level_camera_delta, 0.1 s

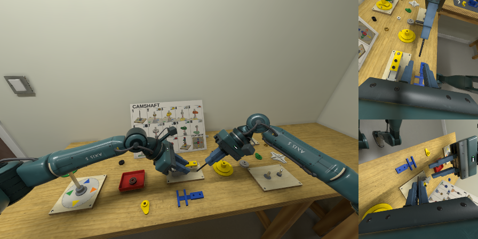R 115 345 327, -69 72 -9, -73 -68 4, 4. L 22 361 316, 73 68 11, 15 0 -99, 26. Base. Camera 1315, 0 46 89, 100 0 0

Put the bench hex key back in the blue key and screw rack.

R501502499505493502496 L519499498500500503500 B500500500
